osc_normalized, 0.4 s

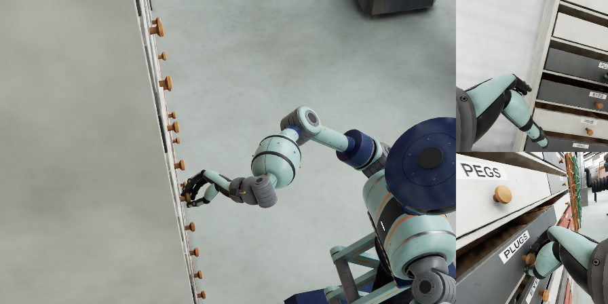R 670 -59 1235, 80 8 -59, 20 -97 14, 16, tips 16 31 124, 21 62 125, 4 61 125, -12 57 122. L 525 272 1110, 48 -69 -54, -87 -31 -39, 96, tips 15 12 123, 21 -106 124, 4 -106 125, -13 -107 122. Camera 675 877 2524, -8 -64 -77, -98 18 -4

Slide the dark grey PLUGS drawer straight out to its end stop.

[-0.334, 0.003, -0.006, 0.000, 0.000, 0.000, 0.99, -0.002, 0.022, -0.018, 0.002, -0.022, -0.015, 0.003, -0.004, -0.007, 0.000, 0.000, 0.000, 0.000, 0.000, 0.000, 0.000, 0.000, 0.000, -1.00, 0.000, 0.000, 0.000, 0.000, 0.000, 0.000, 0.000, 0.000, 0.000, 0.000, 0.000, 0.000]
